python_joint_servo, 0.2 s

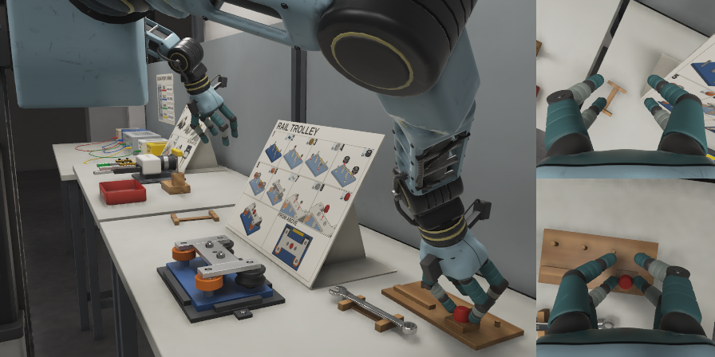R joints 65 57 -103 96 -141 38 -30, 528 -272 42, 50 7 -86, 14 -99 0, 22, tips 19 -19 131, 19 19 131, -19 19 131, -19 -19 131. L joints 24 111 -46 134 -120 50 -16, 397 429 225, 42 20 -88, 42 -91 0, 56, tips 19 36 131, 19 -36 131, -19 -36 131, -19 36 131. Torso joints 842. Base. Camera -11 -735 353, 42 89 -19, 90 -43 0
right.servo_j([1.134, 1.000, -1.805, 1.679, -2.455, 0.658, -0.531])
right.gripper.move(0.022)
right.move_thumb(0.019, -0.019, 0.131)
right.move_index(0.019, 0.019, 0.131)
right.move_middle(-0.019, 0.019, 0.131)
right.move_ring(-0.019, -0.019, 0.131)
left.servo_j([0.415, 1.937, -0.798, 2.333, -2.099, 0.875, -0.281])
left.gripper.move(0.056)
left.move_thumb(0.019, 0.036, 0.131)
left.move_index(0.019, -0.036, 0.131)
left.move_middle(-0.019, -0.036, 0.131)
left.move_ring(-0.019, 0.036, 0.131)
torso.move(0.842)
base.move(0.000, 0.000, 0.000)

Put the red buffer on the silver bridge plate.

right.gripper.move(0.013)
right.move_thumb(0.019, -0.015, 0.131)
right.move_index(0.019, 0.014, 0.131)
right.move_middle(-0.019, 0.015, 0.131)
right.move_ring(-0.019, -0.015, 0.131)
